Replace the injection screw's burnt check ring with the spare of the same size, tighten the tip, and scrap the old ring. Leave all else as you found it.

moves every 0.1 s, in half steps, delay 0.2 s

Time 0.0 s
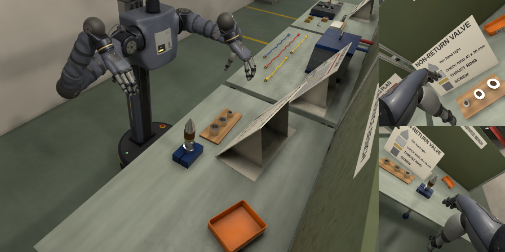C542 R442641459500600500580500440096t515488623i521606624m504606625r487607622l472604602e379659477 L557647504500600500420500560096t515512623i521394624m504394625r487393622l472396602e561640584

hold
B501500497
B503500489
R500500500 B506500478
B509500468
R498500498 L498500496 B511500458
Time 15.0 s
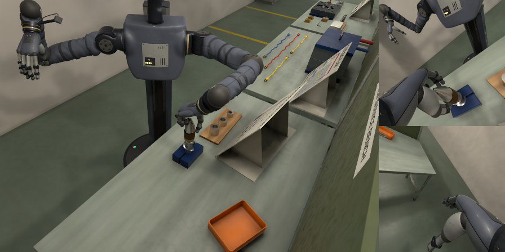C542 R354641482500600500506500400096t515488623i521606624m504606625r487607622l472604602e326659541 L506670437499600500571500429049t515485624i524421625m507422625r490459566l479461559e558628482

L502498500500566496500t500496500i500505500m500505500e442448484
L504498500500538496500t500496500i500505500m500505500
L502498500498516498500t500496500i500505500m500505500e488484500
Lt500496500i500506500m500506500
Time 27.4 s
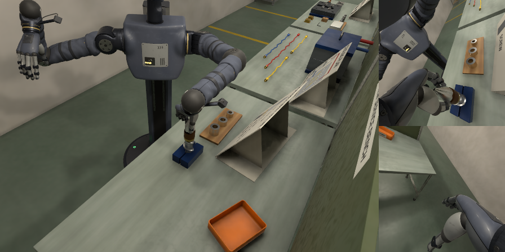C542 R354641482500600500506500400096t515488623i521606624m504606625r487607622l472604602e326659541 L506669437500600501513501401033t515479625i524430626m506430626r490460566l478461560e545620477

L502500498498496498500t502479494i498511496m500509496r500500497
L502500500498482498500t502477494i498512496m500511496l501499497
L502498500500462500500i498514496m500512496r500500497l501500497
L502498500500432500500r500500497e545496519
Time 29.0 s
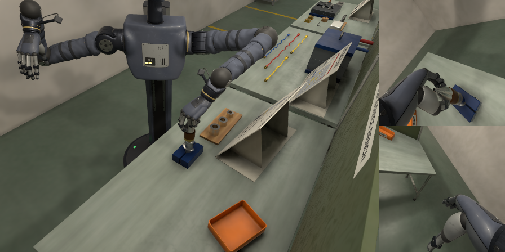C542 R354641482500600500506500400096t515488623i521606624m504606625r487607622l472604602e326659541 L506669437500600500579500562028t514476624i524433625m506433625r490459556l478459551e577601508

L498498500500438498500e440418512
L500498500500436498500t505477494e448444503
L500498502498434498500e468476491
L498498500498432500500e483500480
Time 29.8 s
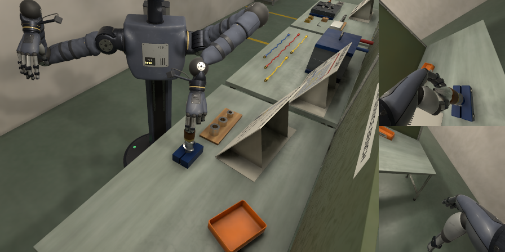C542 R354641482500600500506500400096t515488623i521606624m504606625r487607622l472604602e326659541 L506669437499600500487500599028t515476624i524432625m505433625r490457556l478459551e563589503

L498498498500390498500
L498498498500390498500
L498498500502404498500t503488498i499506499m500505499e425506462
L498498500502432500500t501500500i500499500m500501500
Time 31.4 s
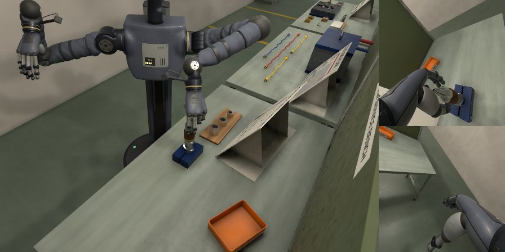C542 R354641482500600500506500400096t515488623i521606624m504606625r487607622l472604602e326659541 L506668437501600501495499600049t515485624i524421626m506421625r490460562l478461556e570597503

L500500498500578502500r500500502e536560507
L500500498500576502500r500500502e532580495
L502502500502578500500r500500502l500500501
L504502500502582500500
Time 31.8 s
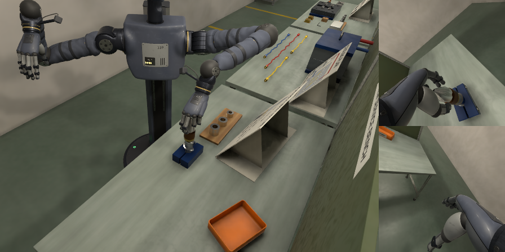C542 R354641482500600500506500400096t515488623i521606624m504606625r487607622l472604602e326659541 L506668437501600500555500584049t515485624i524421626m506421625r490460564l479461558e580607507

L502500500500586502500
L500500500500594502500
L498502500500604500500
L498502498500610500500e436522434
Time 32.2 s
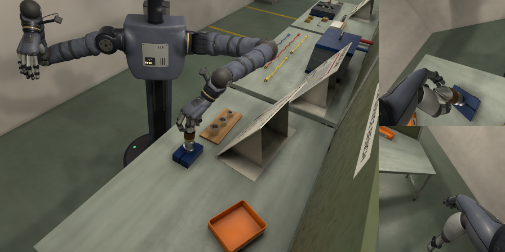C542 R354641482500600500506500400096t515488623i521606624m504606625r487607622l472604602e326659541 L506668437500600500596500529049t515485624i524421626m506421625r490460566l479461559e580622500

L498502498500610500500
L500500500500610498500e414504436
L500500502500612498500t500495500i500506500m500505500
L500498500500612498500e405494449
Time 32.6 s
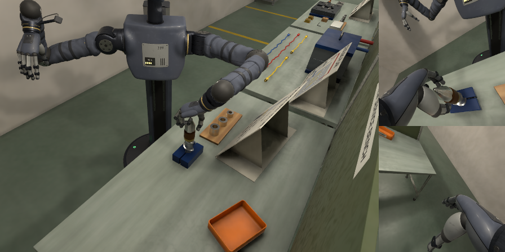C542 R354641482500600500506500400096t515488623i521606624m504606625r487607622l472604602e326659541 L506669437499600500587500451049t515485624i524421626m506421625r490460566l479461559e564626486

L500500500500602496500t500495500i500506500m500505500e413482460
L500500500500576496500t500495500i500506500m500505500e437460480
L502498500500546496500t500496500i500506500m500505500e458454493
L504498500498522498500t500496500i500506500m500505500
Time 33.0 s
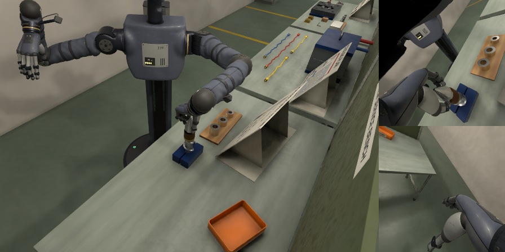C542 R354641482500600500506500400096t515488623i521606624m504606625r487607622l472604602e326659541 L506669437499600500534501406039t515481625i524427626m506425625r490460566l479461559e551625478

Lt500500499i500501500m500505500
L502500498500500498500m500505500
Lt501493499i499506499m500502499
Lt502484497i499511497m500506497r500500497l500499498
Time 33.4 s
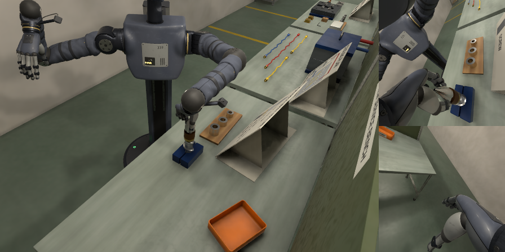C542 R354641482500600500506500400096t515488623i521606624m504606625r487607622l472604602e326659541 L506668437499600500513500401033t515479625i524430626m506431625r490460566l479461559e546619477

R506500498 L502500500500496500500t502476495i498515496m500510496l501500497
R522504493500496500500e496490508 L500500500500482500500t502476494i498515496m500511496r500500497l501499497
R542508485500490500500e494480512 L500500500498460500500r500500497l501499497e526496511
R569514476500486500500e492468504 L500500500498428500500r500500497
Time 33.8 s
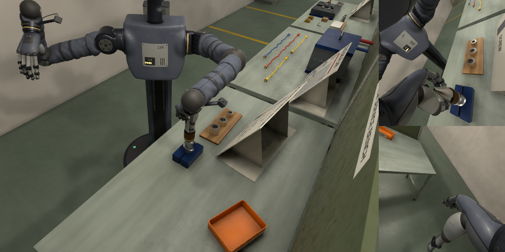C542 R354641482500600500506500400096t515488623i521606624m504606625r487607622l472604602e326659541 L506668437500600500514500401031t515477624i525432626m506431625r490459564l479461558e546619477

R589516468498484500500e490456498 L502500500500402500500m499511496r500500497l500500498
R599520465498480500500 L502500500500392502500r500500497l500500498
R603520465500480500500 L502500500500390500500e590490559
R605520463500480498500 L502500500500390500500t503477493r500499497l500499498
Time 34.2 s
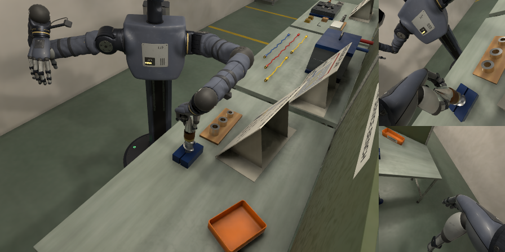C542 R371645476499600500517500401096t515488623i521606624m504606625r487607622l472604602e324648542 L506668437501600500568500427030t514477624i525432626m506432625r490460560l479460554e560619485

R603522463498480498500 L500500500498390500500e576476570
R603522463498480498500 L500500500498390500500e562464572
R601520465498480498500 L502500500498394502500r499499499l500499499
R589518468498482498500 L500500500498406502500e523444555
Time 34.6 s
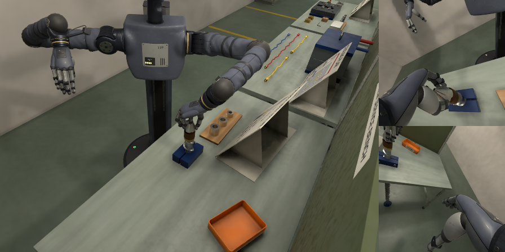C542 R390649469499600500530501405096t515488623i521606624m504606625r487607622l472604602e324631538 L506668437501600501599499490030t514477624i525432626m506432625r490459558l479459552e573615495

R581516470500484498500 L500500500498416500500
R571514472500484498500 L500500500498424498500t504477493r500499499l500500499
R565514476498486498500 L498500500500430500500e461414523
R561512478498488498500e537462451 L498500500500436500500
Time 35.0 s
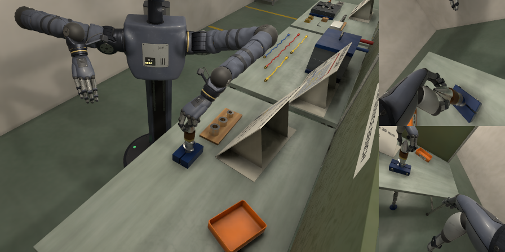C542 R410653463499600501543501410096t515488623i521606624m504606625r487607622l472604602e331607527 L506668437500600500581500558030t514477624i525432626m506432625r490458557l478458551e578604507

R559510478498488498500e537468451 L500498502500438498500e432414510
R557510478498490498500e539470451 L500500502502436498500e440438502
R555510479498490498500 L498500500502432500500e458472491
R557510480498488498500 L500498500500432500500e477498479
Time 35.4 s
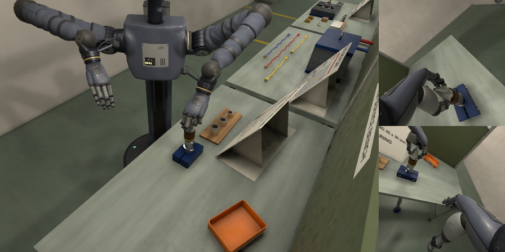C542 R424656458499600501552501414096t515488623i521606624m504606625r487607622l472604602e341596516 L506668437500600500544500590030t515477624i525433626m506432625r490457556l478458551e567586511

R557510480500488500500 L500500500500420498500e481518461
R557510480500490500500 L498500500500402498500e474532441
R544510485500492498500 L498498500500392500500e460540431
R528506489498494498500 L498498500502390500500
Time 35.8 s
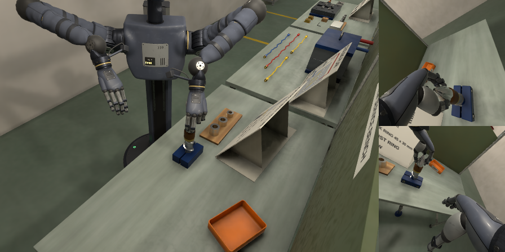C542 R437658454499600500559501419096t515488623i521606624m504606625r487607622l472604602e351591506 L506668437500600500493500600029t515477624i525433626m506432625r490457556l478458551e561584506

R512502494 L498498500502390498500
R502500500500498500500 L498498500502390498500t503478495i498511497m500508498
L498498500502410500500t501490498i499505499m500504499
L498498500502438500500t500501500i500499500m500500499
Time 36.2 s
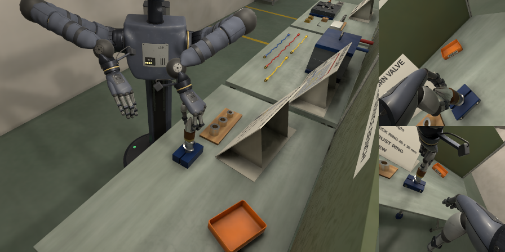C542 R444660451500600500562500422096t515488623i521606624m504606625r487607622l472604602e357589500 L506668437500600499417500555030t515477624i525433626m506433625r490457556l478458551e545589491

Lt501502500i500498500m500499500
L498500500502504500500t502503500i500497500m500498500
L498500502502544500500t501503500i500496500m500497500e526490517
R500500500 L500500502500584500500t501507500i500489500m500491500r500502502l500501501
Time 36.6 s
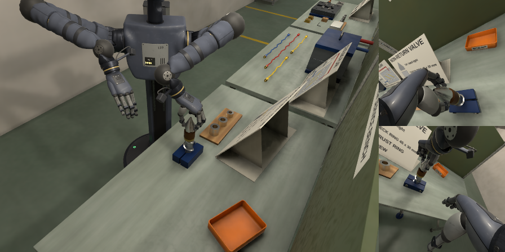C542 R444660451500600500563500422096t515488623i521606624m504606625r487607622l472604602e357589500 L506668436500600500402500522034t514480624i525431626m506431625r490457556l478458551e540590488

L500500502500604500500t500505500i499491500m500491500r500502506l501502506e581496540
L502498502500610502500t500503500m500494500r500500505l500501504
L500500502502610502500r500501503l500501503
L500500500500610500500r500500502l501502503e609556541
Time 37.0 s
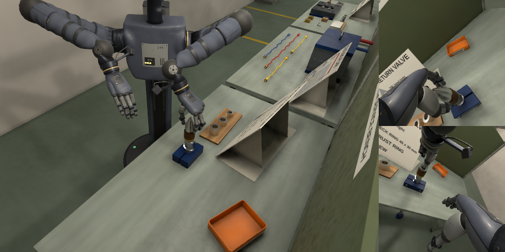C542 R444660451500600500563500422096t515488623i521606624m504606625r487607622l472604602e357590500 L506668436500600500426500568047t515485624i525422626m506423625r490459558l478459552e550589494

L500500500500604500500r500500502l501502503
L502500500500596502500r500500502
L502500500500588502500r500500502e553542531
L502500500500582502500r500500502l500499501
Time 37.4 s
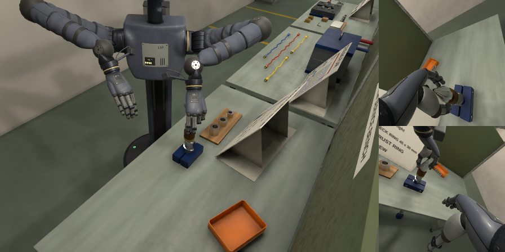C542 R444660451500600500563500422096t515488623i521606624m504606625r487607622l472604602e357589500 L506668437501600501498499600050t515486624i524421626m506421625r490459562l479462557e572598503

L500500498500578502500r500500502e534558505
L500500498500576502500l500499501e528580491
L502502498500578502500e516582482
L504502500500582500500
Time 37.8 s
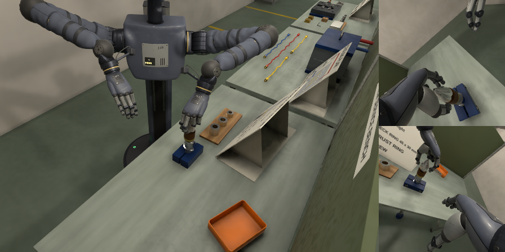C542 R444660451500600500563500422096t515488623i521606624m504606625r487607622l472604602e357589500 L506668437501600500558499582050t515486624i524421626m506421625r490459565l478461559e581608507

L502500500500586500500
L498500500500594500500
L498502500502602500500e450526441
L498502500502608500500
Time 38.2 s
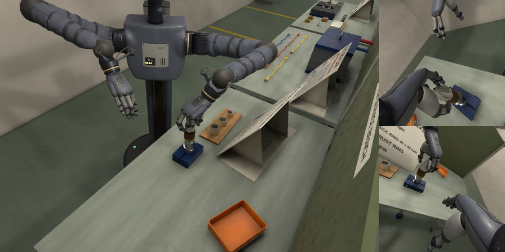C542 R444660451500600500563500422096t515488623i521606624m504606625r487607622l472604602e357589500 L506668437501600500594499534050t515486624i524421626m506421625r490459565l478461559e581622502

L498500498500610500500e420508432
L498500500500610500500
L500500500500610498500t500495500i500506499m500505500e408496443
L500502500500610498500
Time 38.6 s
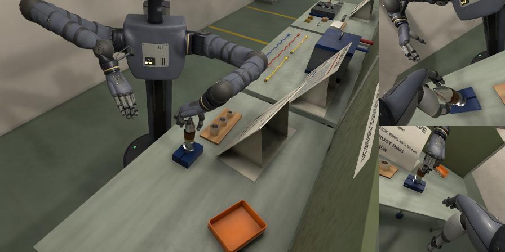C542 R444660451500600500563500422096t515488623i521606624m504606625r487607622l472604602e357589500 L506668436499600500585501448050t515486624i524421626m506421625r490459565l478461559e564627485

L500500500500598496500t500495500i500506499e419474468
L500500500500570496500t500496500i500504500m500504500e440454484
L502496500498540498500t500496500i500504500m500504500e466456495
L502498500498518498500m500504500
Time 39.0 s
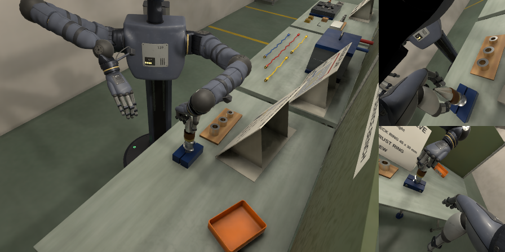C542 R444660451500600500563500422096t515488623i521606624m504606625r487607622l472604602e357589500 L506668437499600501527501404039t515481624i524427625m506426625r490459565l478461559e548622477

Lt500496500i500504500m500504500
Lt500501500i500499500m500504500
Lt500499500m501500500
L500500500500492500500t501492498i499504499m500503498r500500499
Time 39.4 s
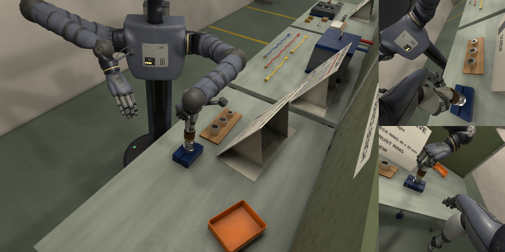C542 R444660451500600500563500422096t515488623i521606624m504606625r487607622l472604602e357589500 L506668437500600500515500401033t515478624i524430625m506430625r490459565l478461559e546619477

L500500500500478500500t501483496i499508498m500507497r500500497l501500497
L502500500500454500500t501487497i499507499m500506498e530498511
L502500500500424500500t502487497m500507498r500500497
L500498502500402500500t502485497i499507499m500508498r500500497l501499498e577494538
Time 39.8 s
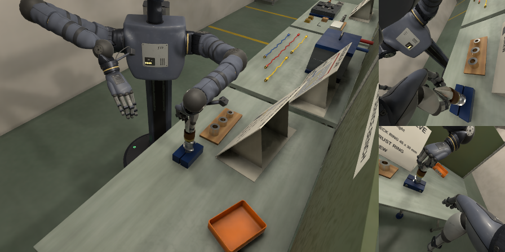C542 R444660451500600500563500422096t515488623i521606624m504606625r487607622l472604602e357589500 L506668437500600500522500402031t515476624i524430625m506431625r490459564l479461559e547620478

L502498502500394500500t503483496i499509498m499509497l501499498
L502498502500392502500t503480495i499509498m499509497r500500497l500500498e588488558
L500498502498392502500i499510498m500510497l500500498
L500498502498394500500t503478494i499511497m500511496r500499497l500500498e574476570
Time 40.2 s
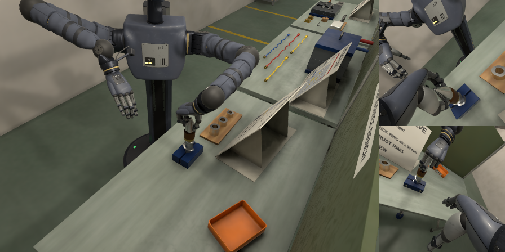C542 R444660451500600500563500422096t515488623i521606624m504606625r487607622l472604602e357589500 L506668436501600500577499437030t514476624i524431625m506431625r490459561l479460555e561619485

L500498502498394502500m500511497l500499498
L498498502498398502500e542458563
L498498502498408502500r500499498l500499499
L498498502500416502500e501434540
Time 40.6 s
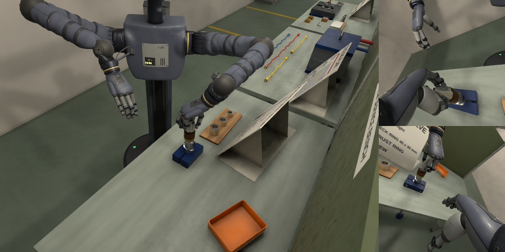C542 R444660451500600500563500422096t515488623i521606624m504606625r487607622l472604602e357589500 L506668436501600500599499511029t514475624i524431625m506432625r490459558l479460553e576614499

L498498500500422502500
L498498500498428500500
L498498502498432500500
L498498500498434500500
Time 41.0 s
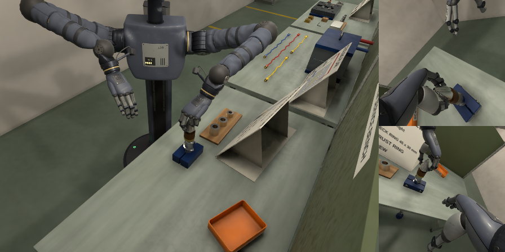C542 R444660451500600500563500422096t515488623i521606624m504606625r487607622l472604602e357589500 L506668437500600501568500574029t514476624i524432625m506432625r490458556l478459552e575596509

L498498500500436498500e454452499
L498498500500436498500t505478494r499499499l500499499e476490485
L498498500498428500500e485512472
L498498500498412500500e477526453
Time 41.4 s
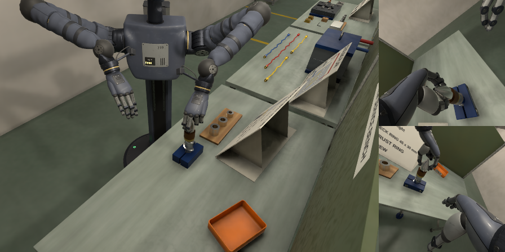C542 R444660451500600500563500422096t515488623i521606624m504606625r487607622l472604602e357589500 L506668437500600501525499597029t513475624i524432625m506432625r490458556l478459552e567586509

L496498498500400498500e468538435
L496498498500394498500e444528432
L496498498498392498500
L498498498498392498500
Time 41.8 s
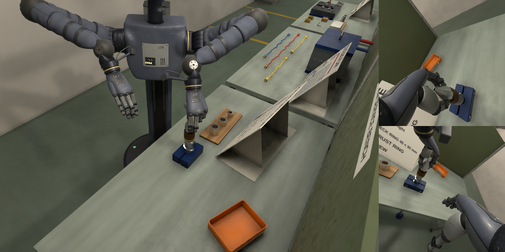C542 R444660451500600500563500422096t515488623i521606624m504606625r487607622l472604602e357589500 L506668437500600501469499595029t515476624i524431625m506432625r490457555l478458551e563591501

L498498498500394498500e413500456
L498498496500394498500
L498498498500404498500
L498494498500430498500e455510481
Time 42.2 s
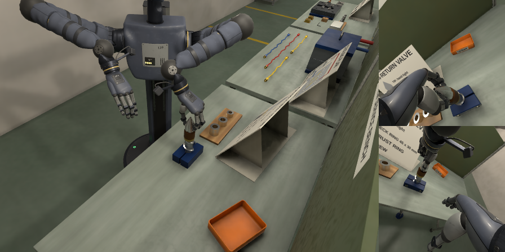C542 R444660451500600500563500422096t515488623i521606624m504606625r487607622l472604602e357589500 L506668437499600500410499544029t515476624i524431625m506433625r490457555l478458551e547592490

L500490498500452498500
L500484498500462498500
L500486498500470500500
L500492498500484500500
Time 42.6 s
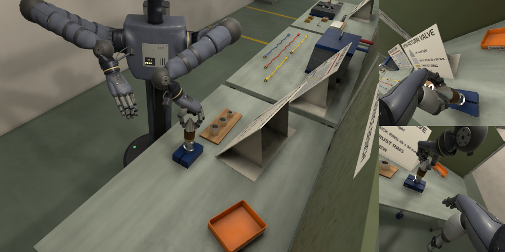C542 R444660451500600500563500422096t515488623i521606624m504606625r487607622l472604602e357589500 L506667437500600500401500490029t515476624i524431625m506433625r490457555l478458551e537594485

hold
hold
hold
L500480502
